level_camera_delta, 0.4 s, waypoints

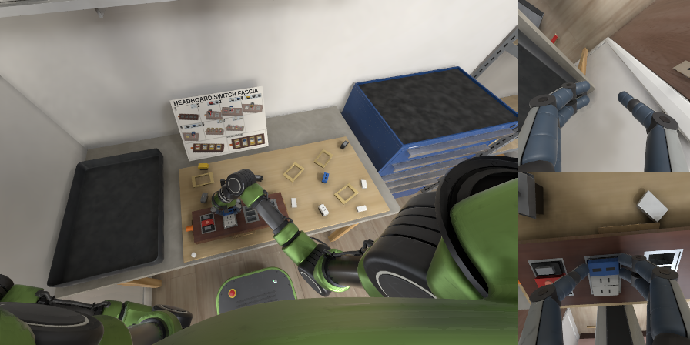R -126 810 302, -1 100 1, 97 0 25, 40, tips 0 -29 146, 12 28 147, -12 28 147. L -582 631 -82, -24 97 -4, -44 -14 -89, 40, tips 0 29 146, 12 -28 147, -12 -28 147. Base. Head -14 59. Camera 879, 0 86 51, 100 0 0

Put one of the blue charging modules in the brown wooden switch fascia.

R500502500500500500497t500501499i500499500m500499500 L500500500500500500500t500501500i500500500m500500500 B500500500 E501500
